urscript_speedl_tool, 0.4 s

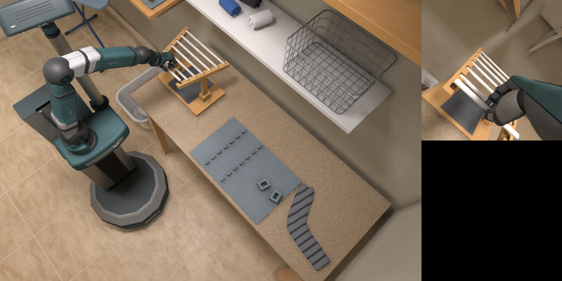R -242 1251 955, 0 100 0, 74 0 68, 8, tips 15 35 125, 21 58 125, 4 58 125. Base. Camera 1531, -2 91 41, 100 3 0

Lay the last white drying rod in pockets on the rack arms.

speedl(in_tool([0.000, 0.000, 0.000, 0.00, 0.00, 0.00]), a=5)
rq_move(255)
set_thumb([0.000, 0.000, 0.000])
set_index([0.000, 0.000, 0.000])
set_middle([0.000, 0.000, 0.000])
set_base([-0.007, 0.000, 0.003])
